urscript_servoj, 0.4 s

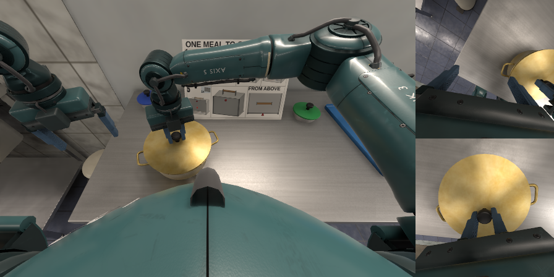R joints 97 -2 -99 87 -82 81 -113, 390 95 115, 0 0 -100, 35 -93 0, 29. L joints 109 76 -98 129 -80 95 -107, 337 298 181, 0 0 -100, 35 -94 0, 110. Torso joints 404. Base. Head 0 52. Camera 105 0 475, 62 0 -79, 0 -100 0
servoj([1.6970, -0.0265, -1.7235, 1.5194, -1.4358, 1.4202, -1.9782]) # right
rq_move(188) # right
servoj([1.8993, 1.3234, -1.7048, 2.2436, -1.3923, 1.6629, -1.8593]) # left
rq_move(0) # left
set_torso([0.404])
set_base([0.000, 0.000, 0.0000])
set_head([-0.0007, 0.9069])

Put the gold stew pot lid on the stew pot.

servoj([1.6926, -0.0269, -1.7270, 1.5210, -1.4401, 1.4162, -1.9761]) # right
rq_move(207) # right
set_base([0.000, 0.000, 0.0001])
